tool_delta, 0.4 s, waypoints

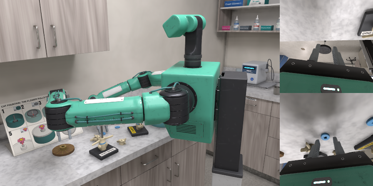R -251 656 1397, 31 82 -48, 84 0 54, 40. L -377 525 1047, 20 89 -41, 90 0 43, 38. Base. Camera 679, -1 28 96, 100 3 0

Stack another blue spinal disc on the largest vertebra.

R506500508500500500500 L500500499 B500500500
